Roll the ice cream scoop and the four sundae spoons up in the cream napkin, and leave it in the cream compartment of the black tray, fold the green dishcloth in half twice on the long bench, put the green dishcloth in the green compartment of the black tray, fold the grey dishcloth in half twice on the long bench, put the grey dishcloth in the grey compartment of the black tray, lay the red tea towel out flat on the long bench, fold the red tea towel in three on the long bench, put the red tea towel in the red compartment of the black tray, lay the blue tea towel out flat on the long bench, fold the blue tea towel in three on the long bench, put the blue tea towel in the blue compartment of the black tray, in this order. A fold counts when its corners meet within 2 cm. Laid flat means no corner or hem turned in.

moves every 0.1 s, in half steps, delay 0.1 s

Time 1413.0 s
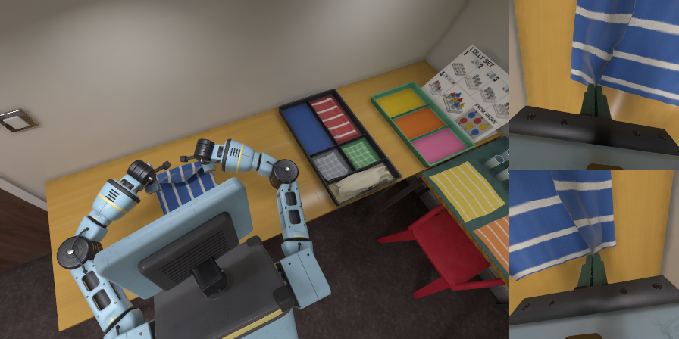C562 R457764392490597524461474588001e536718360 L404764367489597524539526412002e373717288

R508522484512500507500 L507522483511500504500
R508522484512500507500 L508522484513500505500
R508522484515500506500 L508522484514500508500
R506522485517500507500 L508522486516500508500
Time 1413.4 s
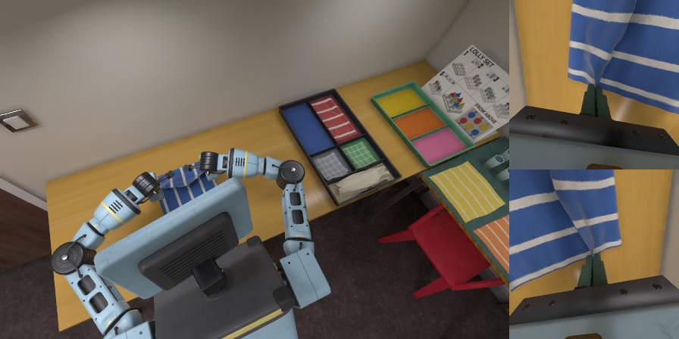C562 R458768389485593534462463585001e542720361 L405769364485593533538536415002e369720283

R507522488519500507500 L505522487520500510500
R505522487521500508500 L504522489522500509500
R506524490522500511500 L504522489522500509500
R504522491520500510500 L505522487520500510500
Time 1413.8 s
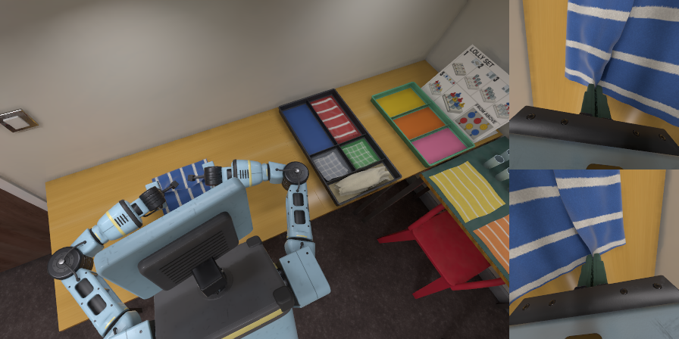C562 R460773386480586547465449578001e547723361 L407773361479586547535551422002e365722280

R505518493517500507500 L504518491516500508500e493508491
R504514495513500505500 L502514494511500504500
L501506498506500502500
hold
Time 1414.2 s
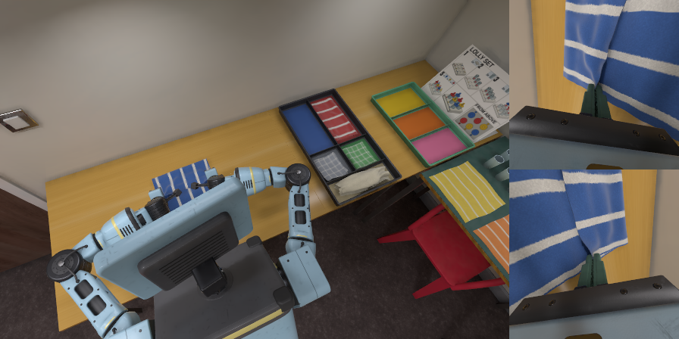C562 R461777384475579556468438572001e550727360 L407777359475579555533561428002e364725278

L500500500
hold
L500500500502500501500
R499500497502500501500
R499500497504500501500 L501500498504500501500
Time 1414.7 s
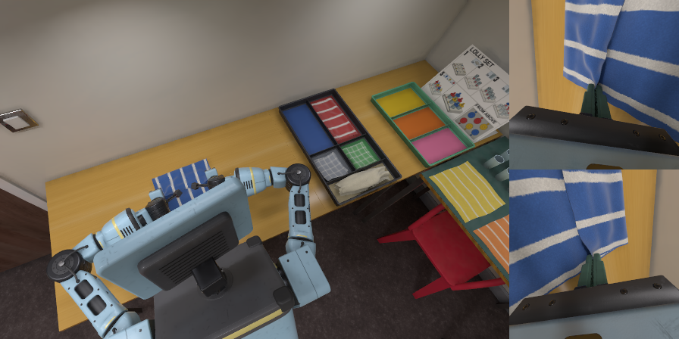C562 R461777384475579557468438572001e551727360 L407777359475579556532562428002e364725278

R501502498505498504500 L503502499507500503500
R501502498507498505500 L503504499509500504500
R501502496507500503500 L501502496507500503500
R501500498506500502500 L500502496506500502500
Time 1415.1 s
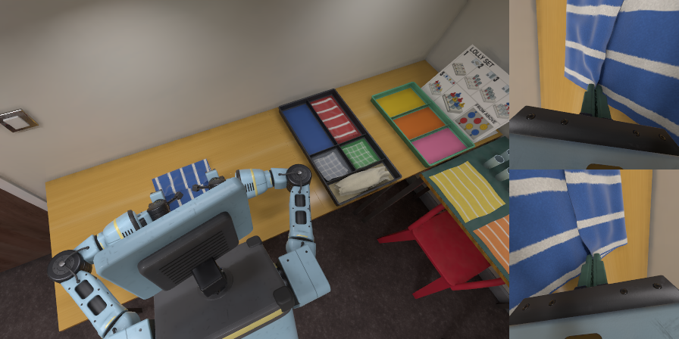C562 R461777384473576560469435569001e552728360 L408777359473575560531566431002e363726277

hold
hold
L500500500
hold
R500500500500500500514 L500498500500500500514
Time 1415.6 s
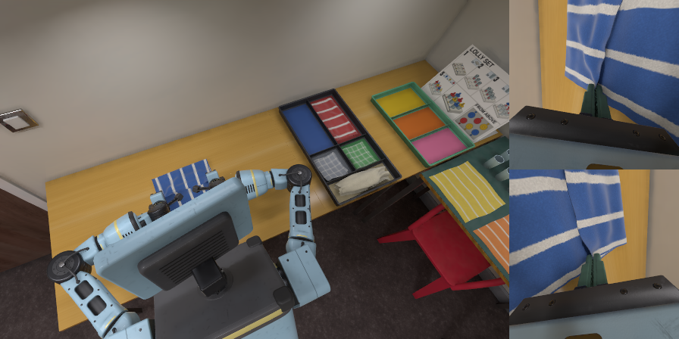C562 R461777384472574561469433568001e552728360 L408778358473574561530567432002e363727277

R497498501500500500508 L499496504500500500508
R496496505502500501510 L498496506500500500508
R495498507 L497496507
R497494507 L497492507500500500509
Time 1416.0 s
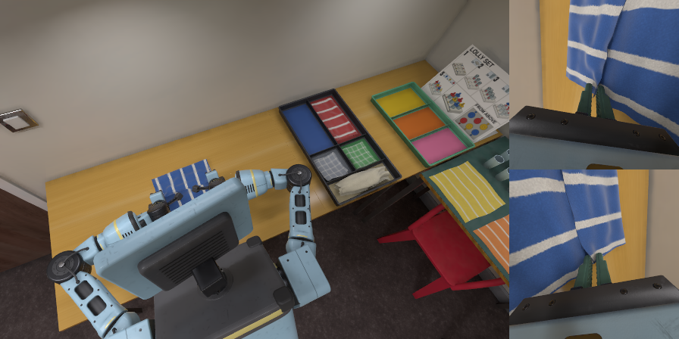C562 R460777384472574561469433567015e552728360 L407777359473574561530567432009e363727277

R500490500 L498490499
R504484491e502484501 L502484490
R508482486 L505482487
R508482486 L508482486
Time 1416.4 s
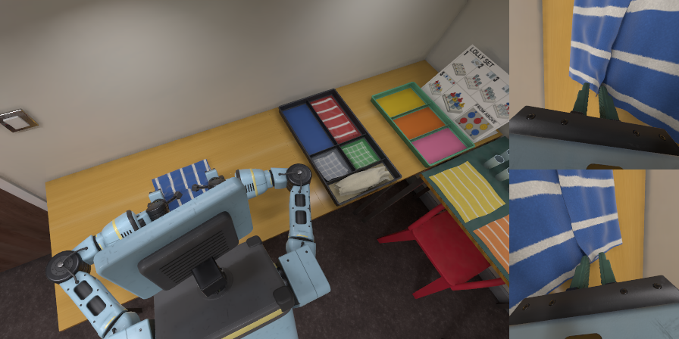C562 R460775384472574561470433567018e552726360 L407775359473574561530567432018e363725276

R505482487498500499505 L507482488500500500504
R503482486498500499504 L507482488498500499500
R504482489493502497500 L505484487493500497500
R506484490486502492504 L506484490485500494504
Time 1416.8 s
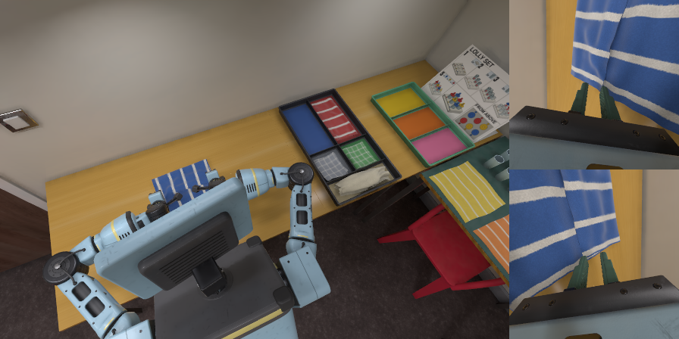C562 R462771381472574561469433568022e553724360 L409771356473574561530567432022e362724276

R508480484478500489500 L507480488478500491500e506474507
R509474478473500487504 L509474482471500487504e506468507
R511468476469500486500e492470499 L513470477469500486500
R512466475467500485506 L514468475467500485505e510476508
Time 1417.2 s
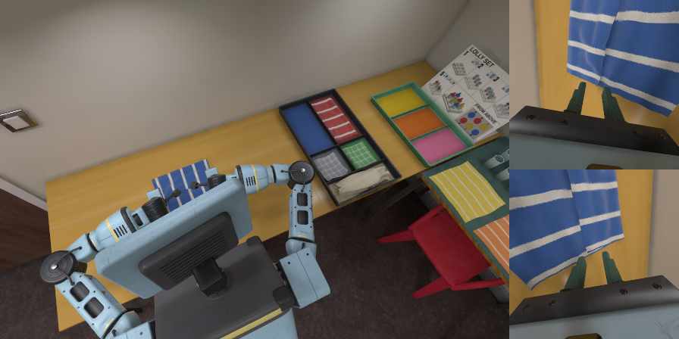C562 R463766378478584549466446577030e552721360 L410766353478585549534553423030e363718277

R511464476466500487500 L511466478467500485500
R514472475467500485505 L509472476466500487506
R511466476469500486500 L509462478468500488500
R512470475469500486503 L509464478469500486500
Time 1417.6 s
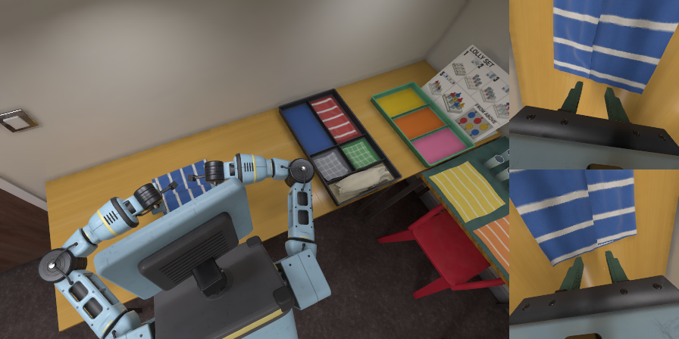C562 R466759372488596527461471587041e549715360 L413759348488596526539529413041e365714279

R508474479475500488500 L505472481475500488500
R506482485481500493500 L505482487481500493500
R503490493491500496500 L503492493491500496500
L501498498496500499505
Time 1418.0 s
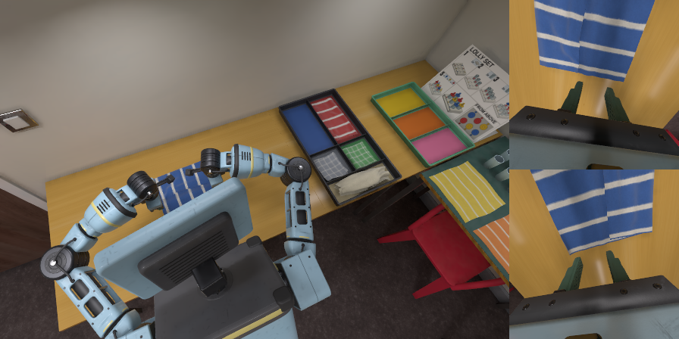C562 R468753368496600508459491591044e546712360 L414753343496600508540509409041e368711281

hold
R500502500
L500500500
hold
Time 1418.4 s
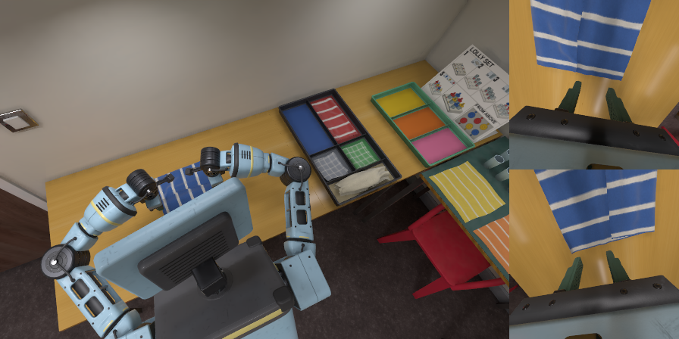C562 R468753367497600507459492591044e545712360 L414753343497600506540507409046e368711281

R500500500
L500500500500500500503
hold
B499500500
L500500500500500500494 B492500500
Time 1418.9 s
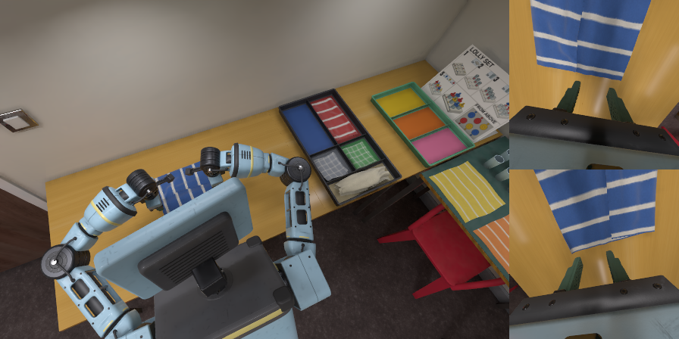C562 R468753367497600507459492591044e546712360 L415753343497600506540507409049e368711281

B479499500
R502496494500500500500 B464499501
L505494493502500501500 B451499501
R502496494 B444499501
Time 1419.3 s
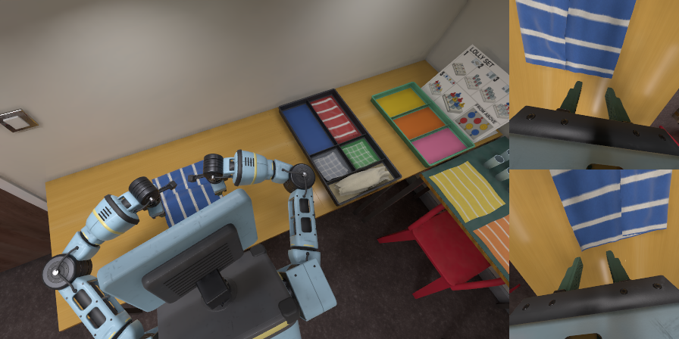C562 R473753358497600506459493591044e549712352 L419753334497600506541506409043e371711274

B441499501
B443498501
B449498500
B458499500
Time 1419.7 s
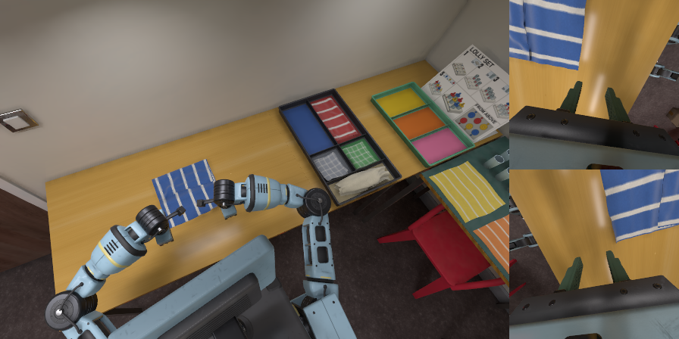C562 R483753334497600507459493591044e559712330 L430752310497600506541507409043e382711251

B471500501
L497504503 B486500501
hold
hold
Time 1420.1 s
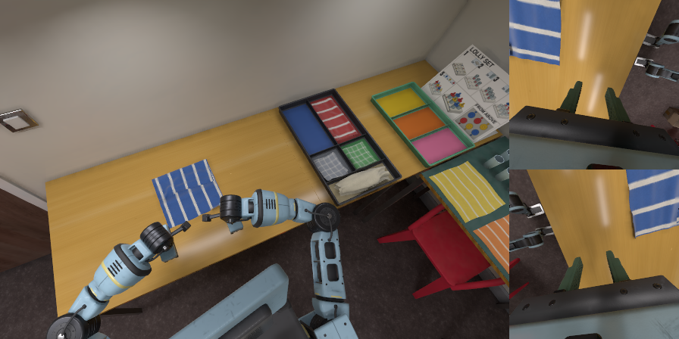C562 R488752324497600507459492591044e565712317 L434752299497600507541508409043e388711238

hold
hold
hold
hold
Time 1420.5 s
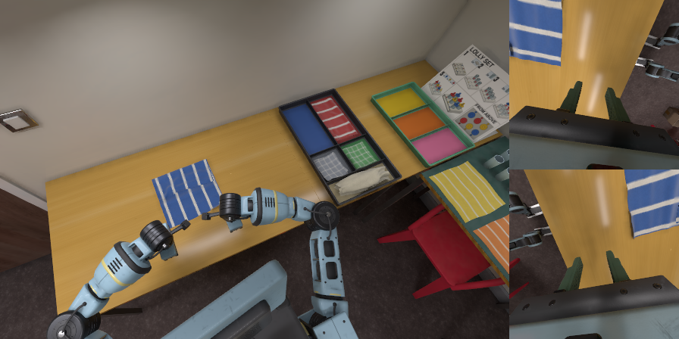C562 R487753325497600507459493591044e565712318 L434753300497600506541507409043e387711238

hold
R494504510 L496504511
R489510522498500499500 L491510522
R484520535 L486518535498500499500
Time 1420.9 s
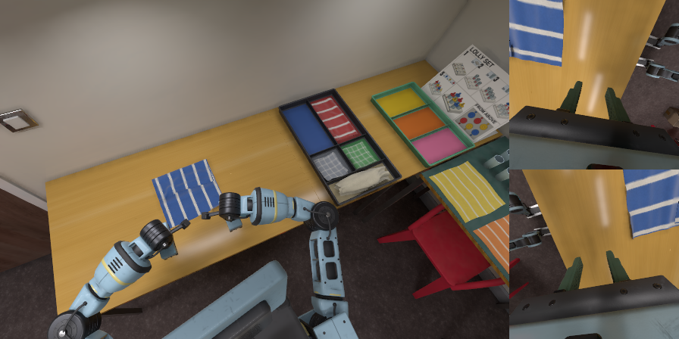C562 R487753326497600507459493591044e564712318 L433753302497600506541507409043e388711239

R480524546498500499500 L481524544496500499500
R479526550498500499500 L479528550
R477526549498500499500 L478528551498500499500
R479526550498500499500 L479526550
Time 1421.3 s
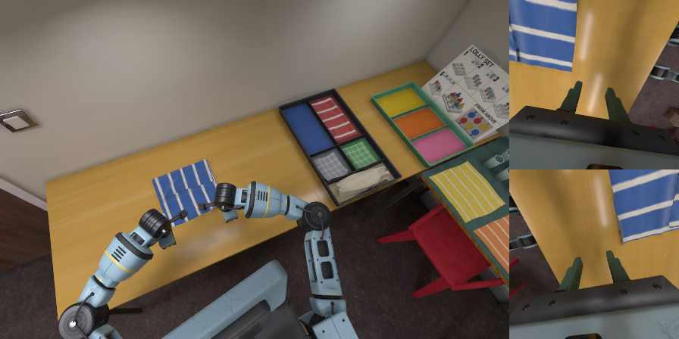C562 R482759336498600504459495591044e559715318 L429758312498600504541505409043e391714243

R479524550498500499500 L479524548498500499500
R479524548498500499500 L482524547
R477522547 L483524545498500499500
R479522550498502499500 L481524544
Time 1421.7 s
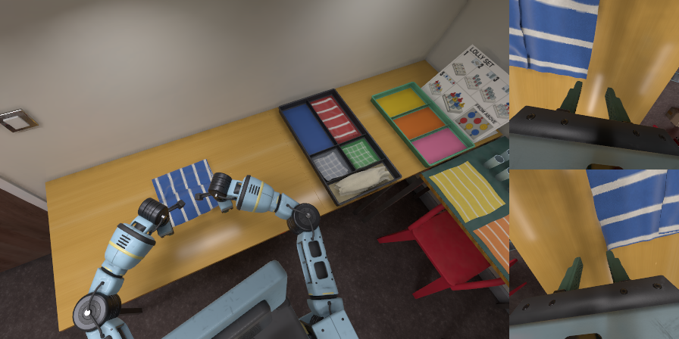C562 R478764347499600502459498591044e551718317 L425764322499600502541502409043e397717249

R479522550 L480524546498500499500
R479524548498500499500 L481526548
R479528548 L483530549
R482538540500500500500 L486538542500502500500
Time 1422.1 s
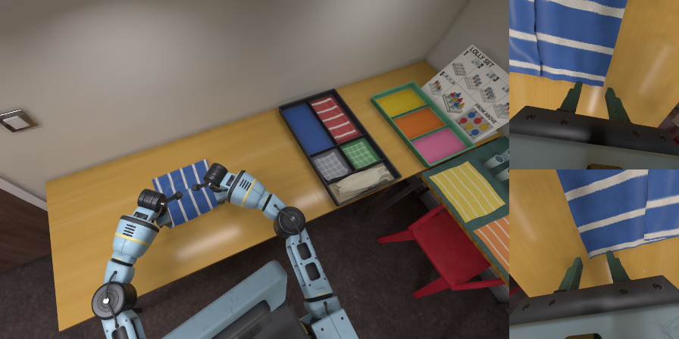C562 R473769357500600500459500591044e539720314 L421769332500600500541501409043e407719255

R483546532500500500500 L488546532
R490544520 L493542519500500500500
R493534508 L496530509
R497516503 L500514504
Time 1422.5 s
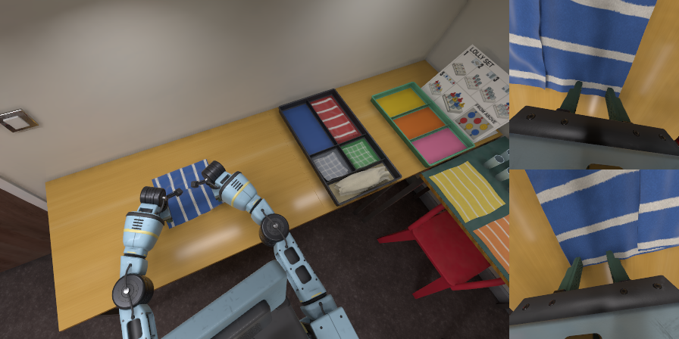C562 R470778363500600499459500591044e526724309 L418778338500600500541500409043e417724261

hold
R499500502
hold
hold
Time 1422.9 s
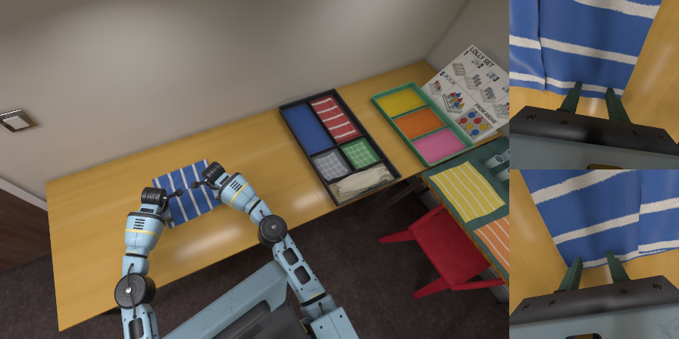C562 R470779363500600500459500591044e524725308 L419779338500600500541500409043e418724261

hold
hold
L499500502
R499500502
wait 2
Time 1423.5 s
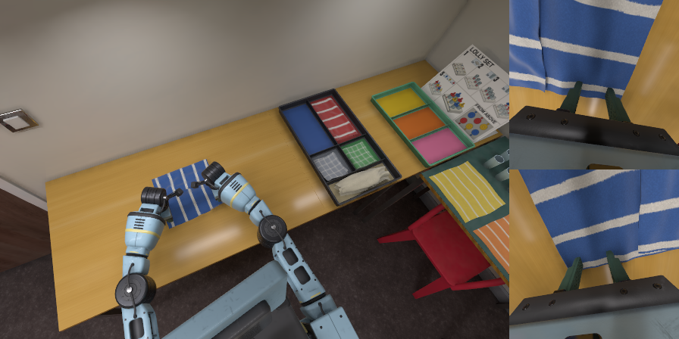C562 R470779364500600500459500591044e524725308 L418779338500600500541500409043e419724261

hold
hold
R500502500 L500502500
R500504500 L500504500
R500506500 L500506500
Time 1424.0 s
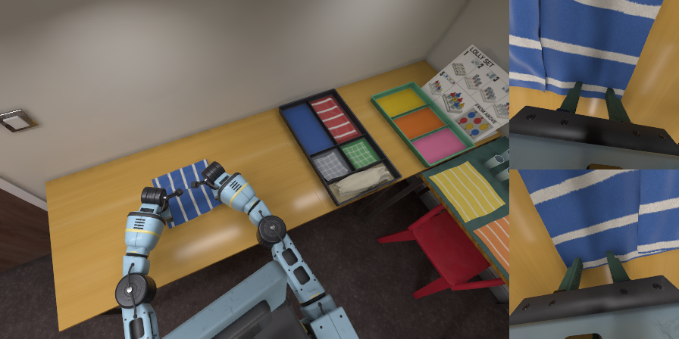C562 R470780364500600500459500591044e523725308 L419780338500600500541500409043e419724261

R501506498
R502506494 L502506494
R505506487 L505506487
R510506480 L508506479
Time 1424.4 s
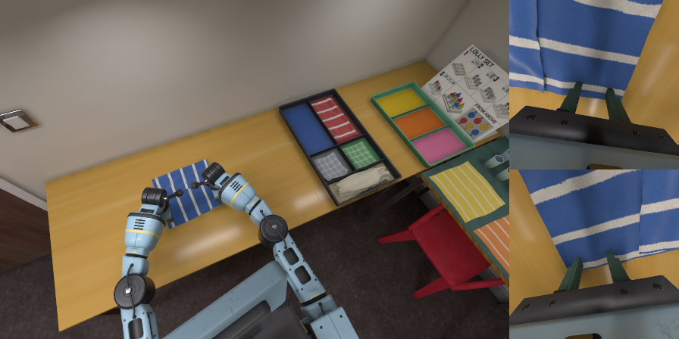C562 R470780363499600500459500591044e525725309 L419780338500600500541500409043e418725261

R512506475 L509506476
R513506471 L513506473
R513506471 L513504471
R513506471 L512504470
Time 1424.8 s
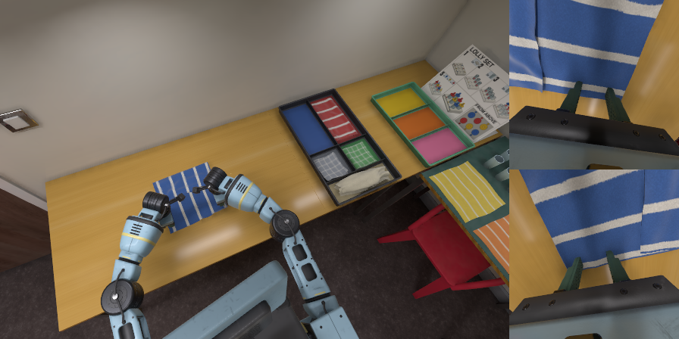C562 R472780357500600500459499591044e535725313 L421780333499600500541501409043e410725257

R513504471 L511506472
R513504471 L511506472
R513504471 L513504471
R513506473 L513504471
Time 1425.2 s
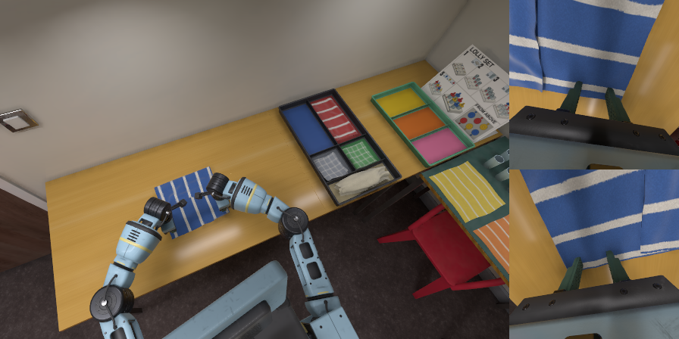C562 R475780351500600500459499591044e543726316 L424780327500600500541501409043e403725253

R513504473 L511504472
R513504471 L511504472
R513504471 L511504472
R513504471 L513504473
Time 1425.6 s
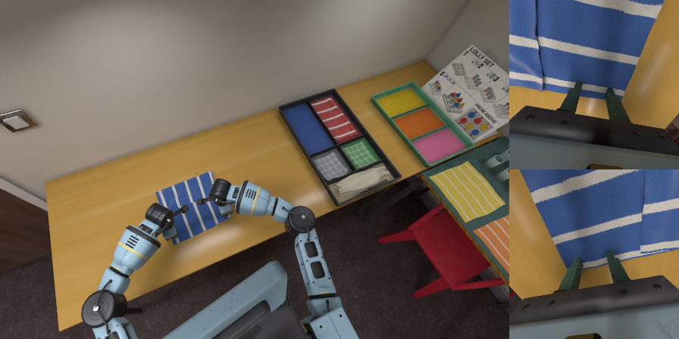C562 R478780345499600500459499591044e549726317 L426780321500600500541500409043e398725250

R513504471 L513504473
R513504471 L512504470
R513504471 L512504470
R513506471 L513504473
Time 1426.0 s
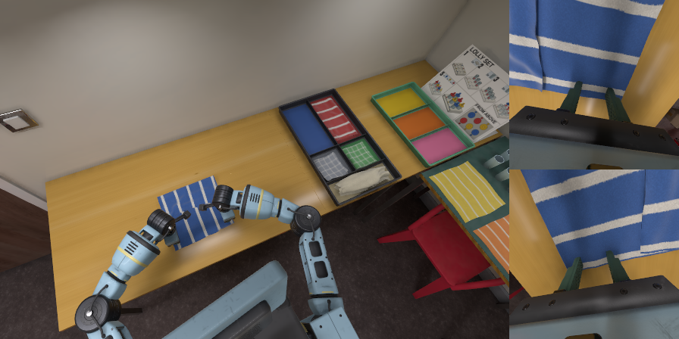C562 R480780339499600500459499591044e554726318 L429780315500600500541500409043e394726246

R513504471 L513504473
R513504471 L511504472
R515506472 L512504470
R513506471 L512504470
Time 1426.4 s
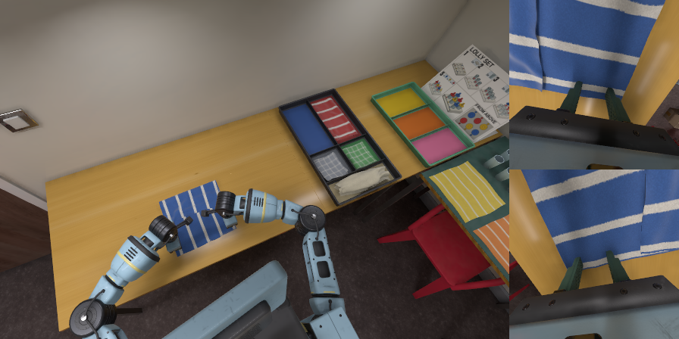C562 R483780333499600500459499591044e559727318 L431780309500600500541500409043e391726244

R513504471 L513504473
R513504471 L513504473
R513506471 L513504471
R513506471 L512506470
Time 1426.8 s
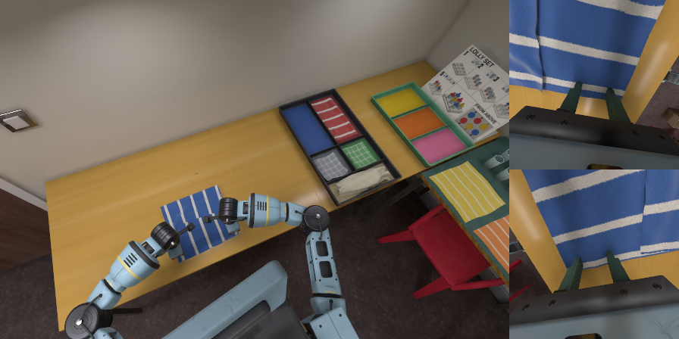C562 R486780327499600500459499591044e562727319 L434780303500600500541500409043e389726241

R515504472 L511504472
R515506472 L511504472
R513506471 L513504471
R513504471 L513504471
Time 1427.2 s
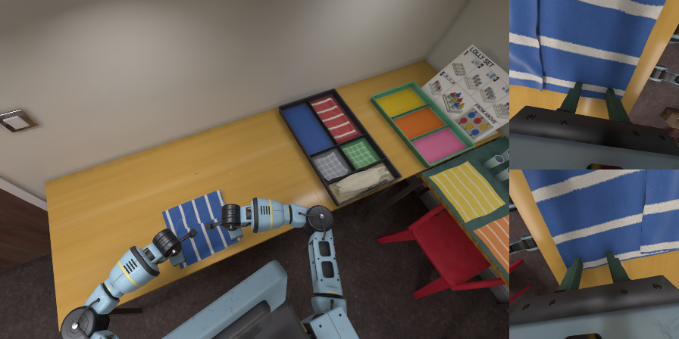C562 R488780321499600500459499591044e566727319 L436780297500600500541500409043e387726239

R513504471 L511504472
R513504471 L511504472
R513504471 L512504470
R513504471 L512504470
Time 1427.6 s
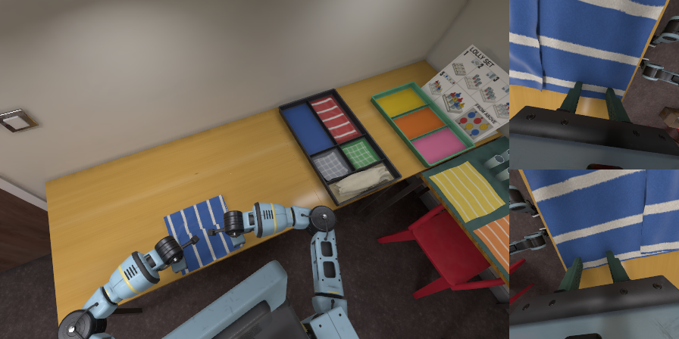C562 R491780315499600500459500591044e568728319 L439780291500600500541500409043e385727237

R513504471 L511504472
R511504476 L511504478
R508504484 L508504484
R505504491 L504504491
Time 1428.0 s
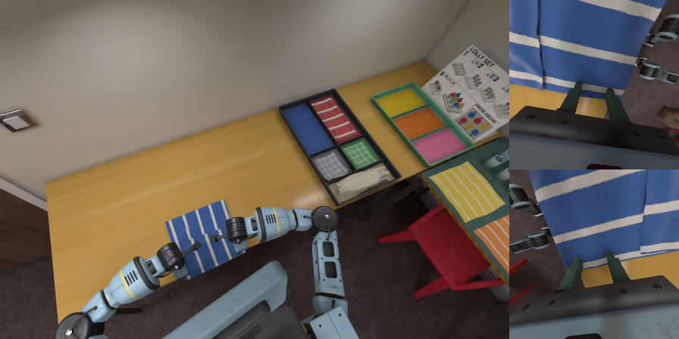C562 R493780310499600500459500591044e570728318 L441780286500600500541500409043e384727235

hold
hold
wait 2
R502494501502500501504 L501496498502500501504
R503484499507500503509 L500486496507500503510
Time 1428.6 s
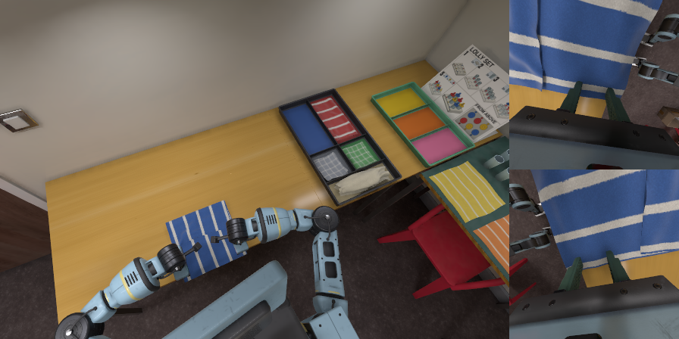C562 R494780309499600500459500591044e571728318 L442780286500600500541500409043e384727235

R504476489513500505500 L504476491513500505500
R506474479519500507500 L507472483518500509500
R509482471522500509500 L512480475522500511500
R514494469524500509500 L513490471524500511500
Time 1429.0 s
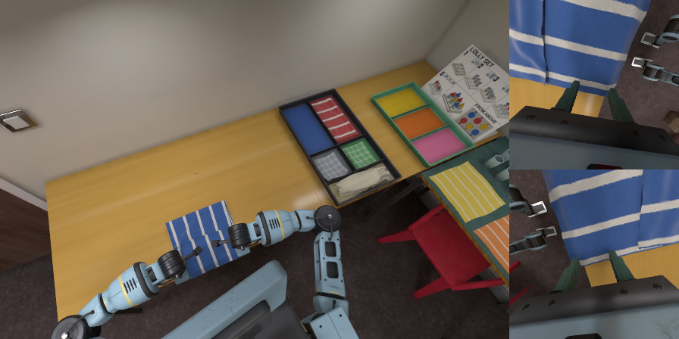C562 R495775307496599509459490591053e572725318 L442776284496600509540510409053e382725233

R515506472524500509500 L513506471524500511500
R511516478524500511500 L511516476524500511500
R507528488524500511500 L505530487524500509500
R503534499522500509504 L501538498524500509500
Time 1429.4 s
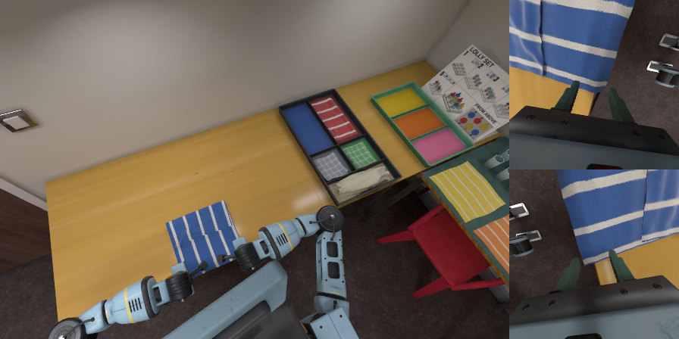C562 R497776301488595527461470587053e574725318 L445776278487595527539530413053e381724232

R495530513524500509500 L496530511524500511500
R487520523525500512500e494512500 L491518522525500512505e504510506
R487510523524500511500e494506500 L489508524522500509500e501504503
R491504518517500507496e496504500 L491502518517500507495
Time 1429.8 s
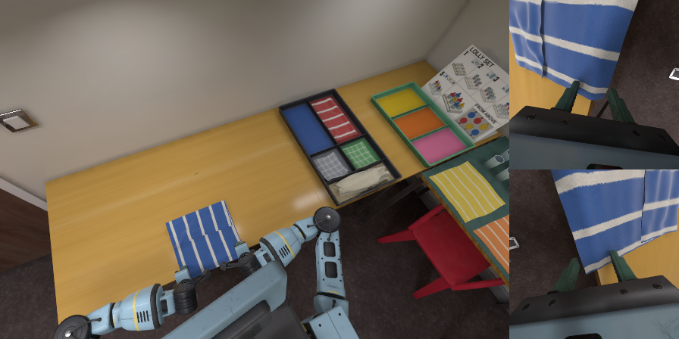C562 R497782303481588544464452580057e573729318 L444782280480587544535548420058e382729233

R496496509509500504500 L495496509509500504500
R499490502504500501492 L500492500504500501495
R503484497 L501486496
R503478497500500500496 L501482496500500500496
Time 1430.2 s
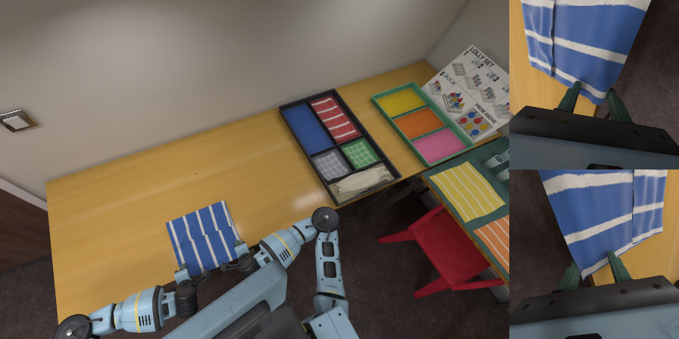C562 R495781305478583551466444575049e573730318 L443782282477583551534556424048e382729232

R503478497 L500478496
R501480496500500500497 L500478496500500500497
R501482496 L501482498
R501486498 L500486500
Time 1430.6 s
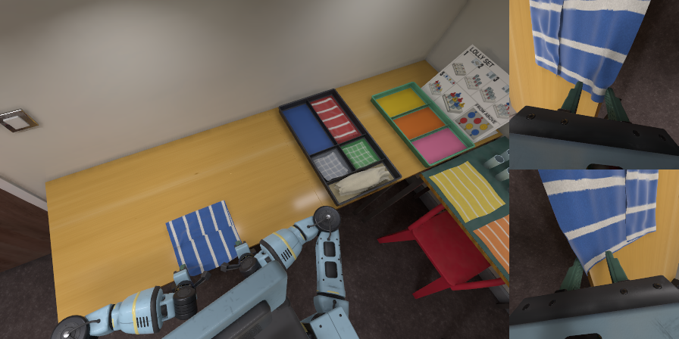C562 R496777305478583551466444575042e573727318 L443777281477583551534556424041e381726232

L500492500
hold
R500500500
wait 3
L502498501
L501494503
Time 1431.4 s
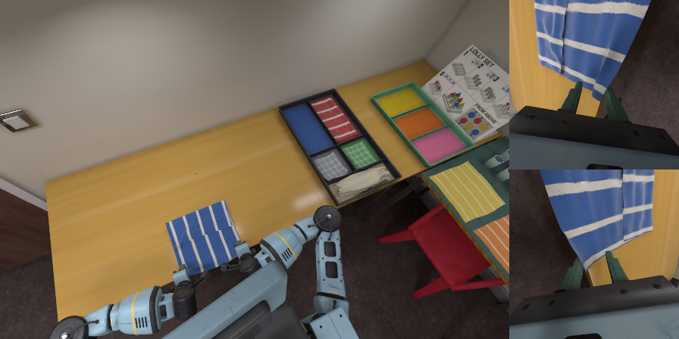C562 R496775304478583551466444575042e573726318 L443775281477583551534556424041e381725232

L499490502
L497490501
L499490502
L499488502
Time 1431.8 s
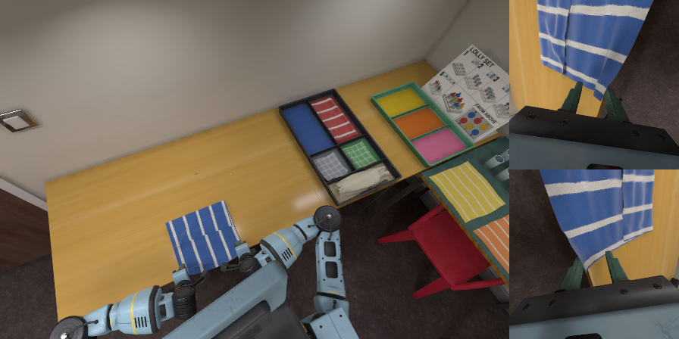C562 R496775304478583551466444575042e573726318 L443774281477583551534556424041e381724232

L499488504
L497488503
L499490504
L499492504
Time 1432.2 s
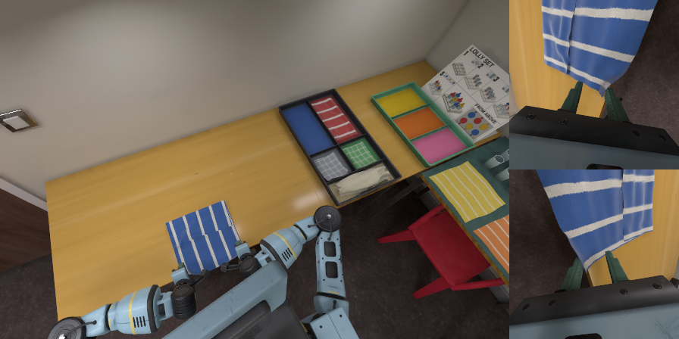C562 R496775304478583551466444575042e573726318 L443771282477583551534556424041e381723232

hold
hold
hold
L499502502
L498502506499500502497
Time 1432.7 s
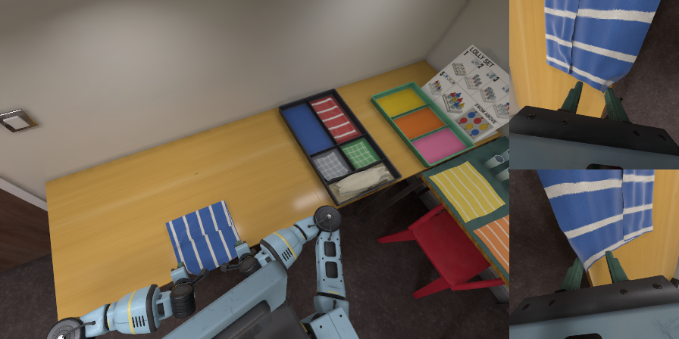C562 R496775304478583551466444575042e573726318 L443770282477583551534556424041e381722232

L497504507499500502507
L497508507
L498510506
L499510502500500500496
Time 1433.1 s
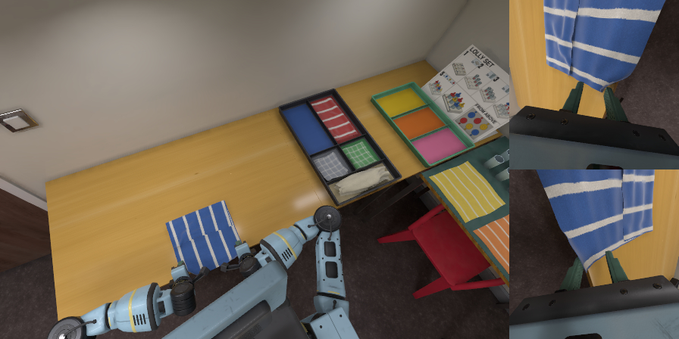C562 R496775304478583551466444575042e573726318 L442771284476583551533556424038e382723232

L500510500
L500510500
L500510500
L500508500
